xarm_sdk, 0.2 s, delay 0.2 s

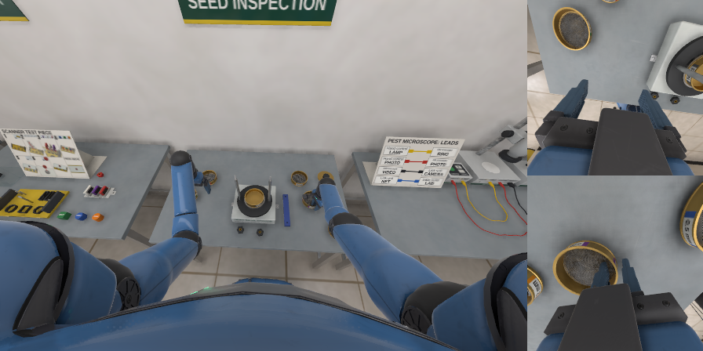R 574 -268 792, 0 0 -100, -92 -38 0, 26. L 531 351 981, 0 0 -100, 0 -100 0, 94. Base. Camera 104 5 1722, 58 4 -81, 6 -100 0
right.set_servo_cartesian([574.5, -268.4, 791.6, 179.8, 0.1, -67.6])
right.set_gripper_position(237)
left.set_servo_cartesian([530.5, 351.2, 981.2, 180.0, 0.0, 0.0])
left.set_gripper_position(850)
base.move(0.0, 0.0, 0.0)

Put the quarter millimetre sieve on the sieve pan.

right.set_servo_cartesian([573.7, -268.4, 784.3, 180.0, 0.1, -67.7])
right.set_gripper_position(238)
left.set_servo_cartesian([530.4, 351.1, 981.3, 180.0, 0.0, 0.0])
base.move(-0.1, 0.0, 0.0)
